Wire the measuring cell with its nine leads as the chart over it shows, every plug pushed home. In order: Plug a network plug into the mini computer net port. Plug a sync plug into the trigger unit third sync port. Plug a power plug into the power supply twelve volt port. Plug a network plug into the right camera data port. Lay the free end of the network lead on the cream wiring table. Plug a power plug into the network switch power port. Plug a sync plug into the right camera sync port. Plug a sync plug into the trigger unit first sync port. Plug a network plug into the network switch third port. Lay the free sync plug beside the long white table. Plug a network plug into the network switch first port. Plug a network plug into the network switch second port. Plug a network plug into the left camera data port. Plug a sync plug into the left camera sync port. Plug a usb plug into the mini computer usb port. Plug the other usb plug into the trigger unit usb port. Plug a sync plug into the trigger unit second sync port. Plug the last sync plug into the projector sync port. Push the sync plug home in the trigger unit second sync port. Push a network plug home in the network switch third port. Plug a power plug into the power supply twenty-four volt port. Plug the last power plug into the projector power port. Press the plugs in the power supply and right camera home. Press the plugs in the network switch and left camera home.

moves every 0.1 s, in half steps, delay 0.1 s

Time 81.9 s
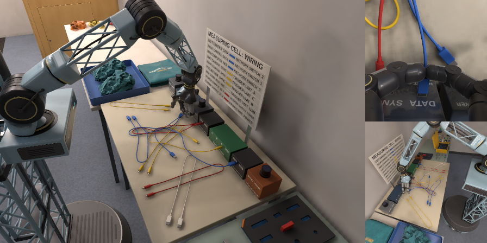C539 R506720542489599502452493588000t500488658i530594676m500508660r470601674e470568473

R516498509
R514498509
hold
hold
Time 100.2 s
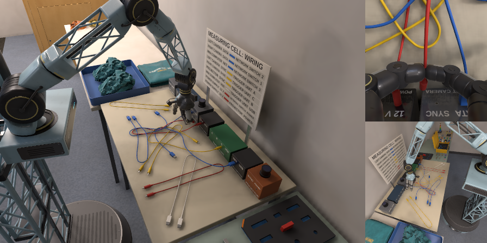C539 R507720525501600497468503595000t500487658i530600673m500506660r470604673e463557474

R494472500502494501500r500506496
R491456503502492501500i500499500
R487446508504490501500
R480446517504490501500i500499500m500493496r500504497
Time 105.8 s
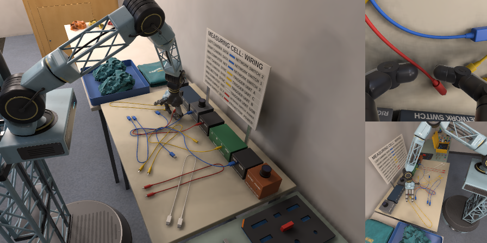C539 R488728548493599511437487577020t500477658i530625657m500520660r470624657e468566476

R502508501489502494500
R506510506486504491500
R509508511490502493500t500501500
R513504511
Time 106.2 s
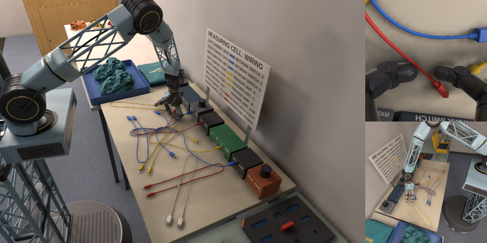C539 R488729549496600505438493578020t500477658i530625657m500520660r470624657e465566483

R513504506
R509504505
Rt500500501
hold
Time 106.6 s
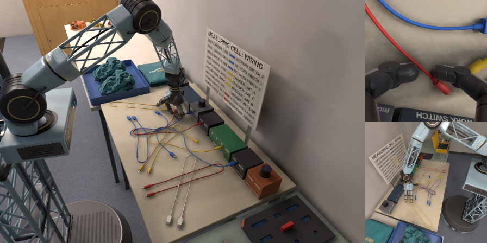C539 R491729550497600503438496578018t500478657i530625657m500520660r470624657e464567485

R501502503
Rt500500502
R503502503502500501500
R505502506505502504500
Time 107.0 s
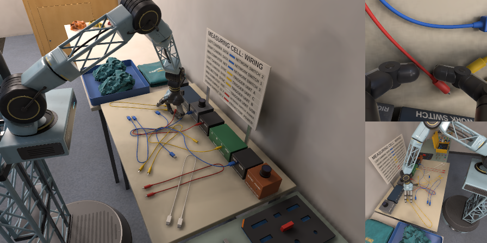C539 R491729550498600503438496578017t500479657i530625657m500520660r470624657e464567485

R506502508507502504500
Rt500499502
R503502503t500498502
Rt500499501m500499500
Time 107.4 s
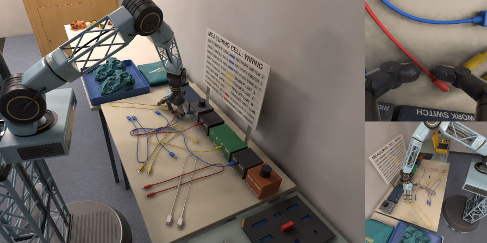C539 R492729551496600506439493579017t500480658i530625657m500520660r470624657e466568483

Rt500503500m500495500
Rt500504500
Rm500495500
Rt500503501m500495500
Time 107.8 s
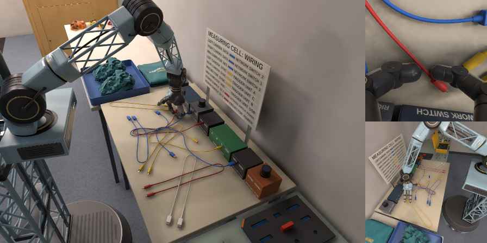C539 R492729551496600506439493579010t500482657i530625657m500516660r470624657e466568483

Rt500503501m500495500
Rm500495500
Rt500504500m500494499
Rt500504500m500494499
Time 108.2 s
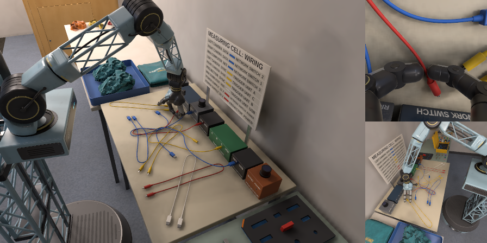C539 R492729551496600506439493579003t500485658i530625657m500511661r470624657e466568483

R497500501t500504500m500494499
R497496501t500504500m500494500
R497486501t500501499m500498498
R498478499t500504497i500497503m500493495r500497503
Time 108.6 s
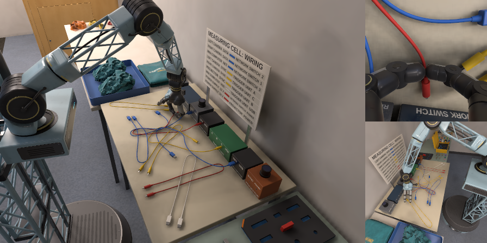C539 R492729552496600506439493579000t500487659i530625657m500508662r470624657e466568483

R500472500t500507495i500493506m500488492r500493506
R500470500t500509495i500493506m500486492
R502478501t500508496i500493506r500492506
Ri500492506r500492506
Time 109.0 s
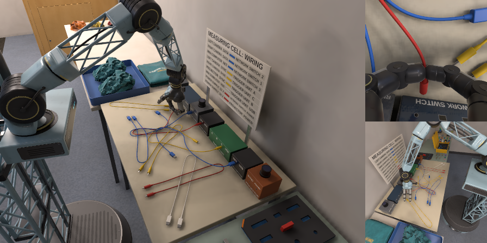C539 R492723552496600506439493579000t500488658i530619662m500506660r470619662e465565481

Ri500492506r500492506
R500500500i500492506r500492505
Ri500492505r500492505
Rr500492505
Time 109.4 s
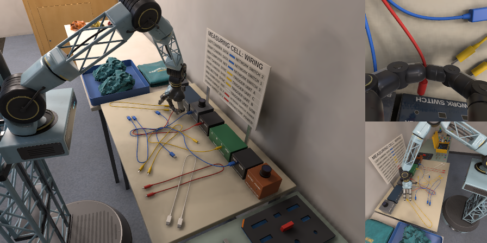C539 R492722552496600506439493579000t500488658i530611668m500506660r470609669e465564481

Ri500497502r500492505
Ri500496502r500492505
Ri500496502r500494503
Ri500497501
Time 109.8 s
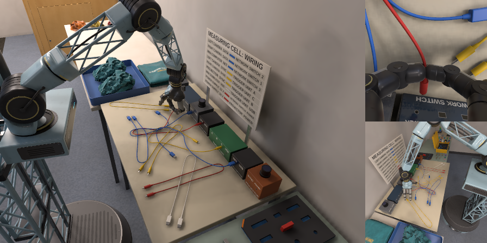C539 R492722552496600506439493579000t500488658i530604672m500506660r470600674e465564481

Ri500497501
Ri500496502r500498500
Ri500495503r500498501
Ri500495502r500497501
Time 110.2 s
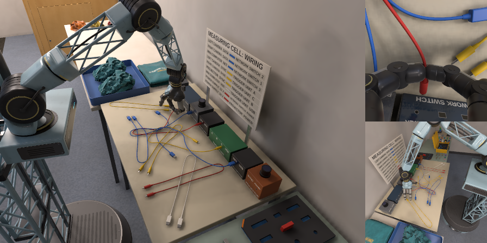C539 R492722552496600506439493579000t500488658i530600674m500506660r470596676e465564481

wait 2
Ri500499500
hold
R500502500500502500500
R497504501500504500500
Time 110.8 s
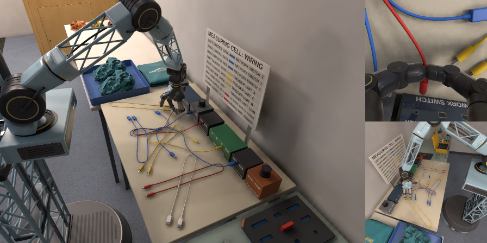C539 R492722552496600506439493579000t500488658i530595676m500506660r470594677e465564481

R496510501500508500500
R493516502500514500500
R493522502500516500500
R492522504500516500500
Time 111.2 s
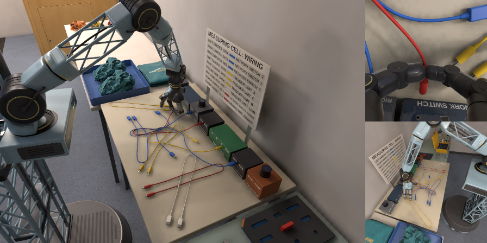C539 R491725552496600506445493583000t500488658i530595676m500506660r470594677e464565482

R493518502501512498500
R496512501499508497500
R497508501498506499500t500506496i500502499m500490493r500502499
Rt500500498i500506497m500498497r500509495
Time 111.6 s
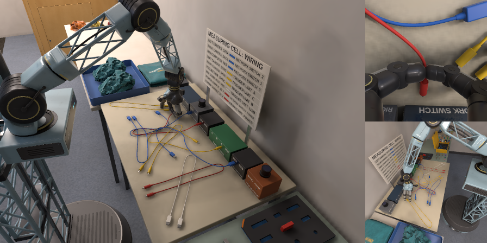C539 R490728552497600507451492587000t500488658i530595676m500506660r470595676e463566485

Rt500493499i500515492m500509499r500518490
Rt500490500i500519489m500513500r500525484
Rt500490500i500518489m500514500r500521486
Ri500515489m500509501r500514489
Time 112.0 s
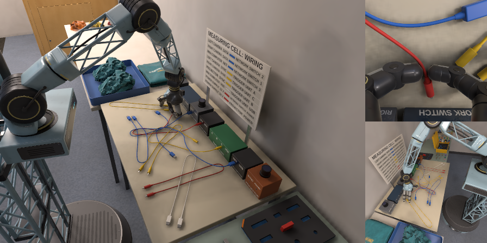C539 R490729553497600507452493588010t500482657i530610668m500515660r470615665e464566486

Rt500497500i500511492m500503500
Ri500508494
hold
hold
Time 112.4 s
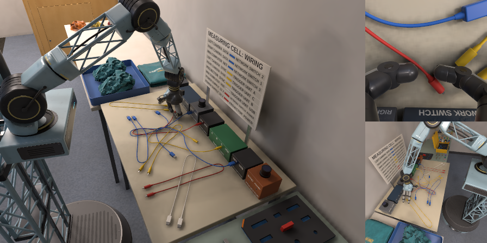C539 R490729553497600506452493588020t500477657i530624657m500521660r470624657e463566486

hold
hold
hold
R501500503500490500500
R505502506500480500500t500503499i500499501m500496498r500499502
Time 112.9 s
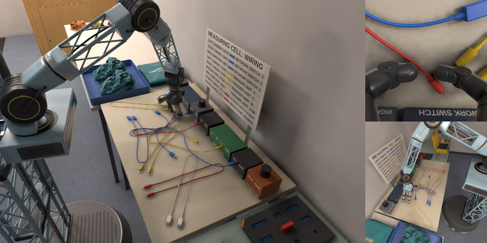C539 R490729553497600506452493588020t500477657i530625657m500520660r470624657e463566486

R508502507500474500500t500502500i500500499m500499500r500501500
R506502506502474501500i500499500m500498499r500499501
R506500506502474501500t500504499i500497502m500495498r500495504
R506500506500476500500t500499500i500503497m500500501r500499501
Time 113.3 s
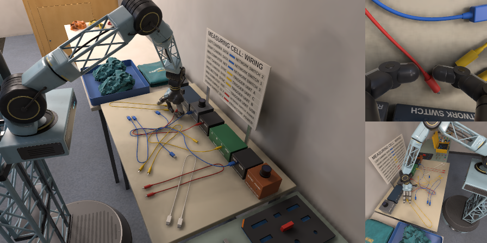C539 R491729554496600506439493579016t500479657i530622660m500519659r470625656e465569485

R505500506500484500500t500502499i500503497m500496499r500501499
Rt500499501i500505496m500502502r500508493
Ri500505496m500502501r500504496
hold
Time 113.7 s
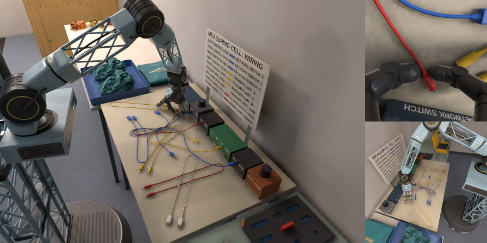C539 R492729555495600505430493571012t500480657i530618662m500516659r470622659e467570483

Rt500499501i500504496
hold
Ri500503497
Ri500505496
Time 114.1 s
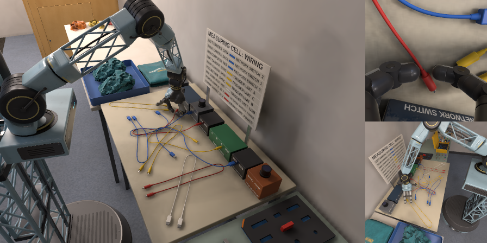C539 R492729555495600505430493571016t500479658i530621660m500518660r470625657e467570483

R500500500500498500500
R503500497500488500500i500503497
R508500496500480500500
hold
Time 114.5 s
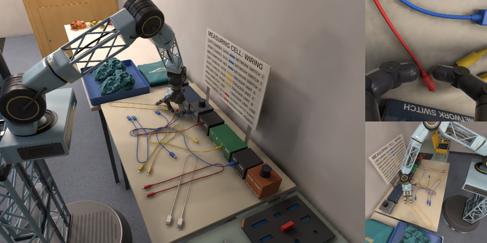C539 R492729555495600505428493569016t500479658i530625657m500518660r470625657e467571483

R504500499500494500500
hold
hold
Rt500502500m500499500
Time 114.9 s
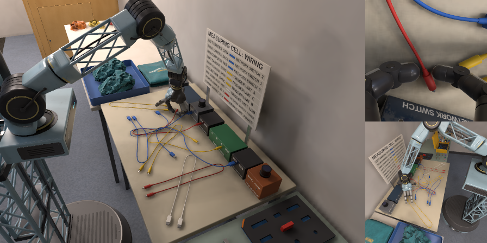C539 R493729555495600505424494564016t500479658i530625657m500518660r470625657e468571482

Rt500505500m500495500
hold
Rt500505499m500495500
Rt500504499m500495500
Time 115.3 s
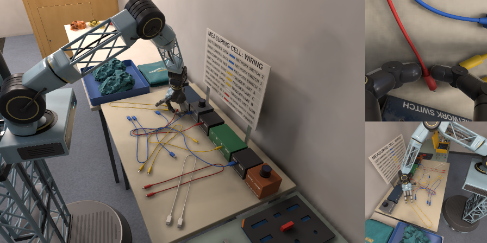C539 R493729554496600505424494564009t500482658i530625657m500515660r470625657e468571482

Rt500504500m500495500
Rm500500501
R500498500t500499500m500499500
R500492500t500501499i500498502m500496498r500498502
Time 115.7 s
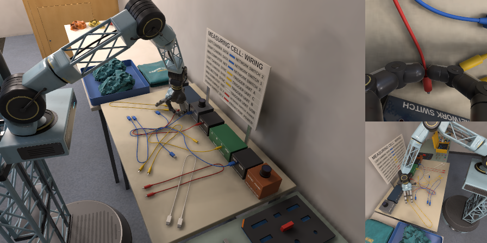C539 R493729554495600505424493564001t500486658i530625657m500511660r470625657e468571482

R500484500t500502498i500494505m500494497r500494505
R498476499t500503498i500493506m500494497r500493506
R498472499t500503498i500492506m500494497r500492506
R500470500t500504498i500492506r500492506
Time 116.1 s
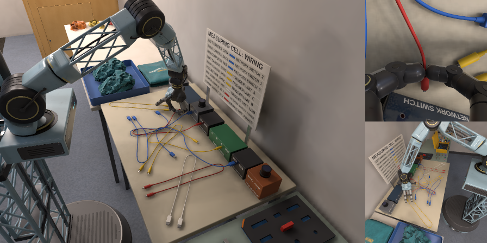C539 R493726554495600505424493564000t500486657i530620661m500509660r470620660e468569481

R502480501i500492506m500493496r500492506
Rt500505498i500492505r500492505
Ri500492505m500493496r500492505
Ri500492505r500492505
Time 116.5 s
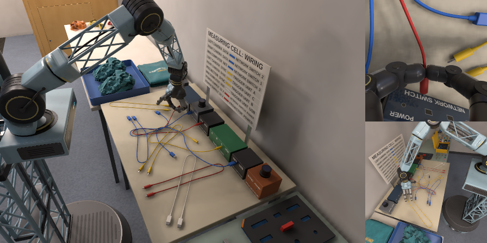C539 R493722554495600505423493564000t500487657i530611667m500508659r470611667e467567480

Ri500492505m500492496r500492505
R501498498i500492505r500492505
R500490500497506501500i500492504r500492504
R496482499497516501500
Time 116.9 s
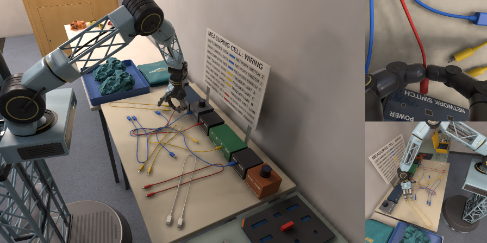C539 R493722554495600505423493564000t500487657i530602673m500508660r470602673e467567480

R487480494496532505500
R483486486493546508500t500506497i500497501m500491495r500497501
R503496497493550508500m500490494
R525508508493544508500t500507496m500489493
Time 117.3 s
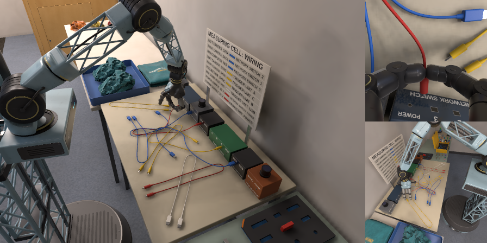C539 R491719553493600503438493578000t500487657i530596676m500508660r470596676e465564481

R529512513496528505500
R522508509
R509502505500502500500
hold
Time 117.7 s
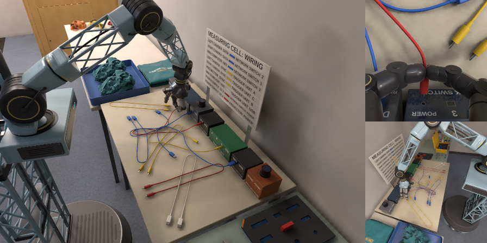C539 R495720555490599502457494590000t500487657i530594676m500508660r470595676e466567483

hold
hold
hold
hold
